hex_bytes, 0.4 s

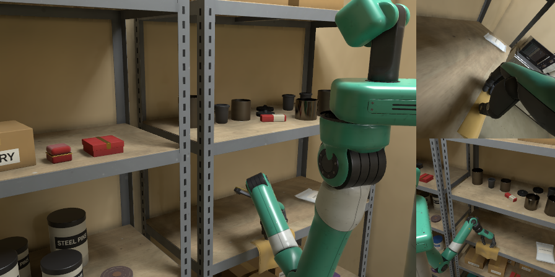R 246 703 1372, 0 100 1, 69 -1 72, 34, tips 21 31 153, 30 85 155, 6 85 154. Camera 723, 0 24 97, 100 -1 0

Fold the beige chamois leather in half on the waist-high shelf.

8F182F806800800800B0A800800800800800800800800800
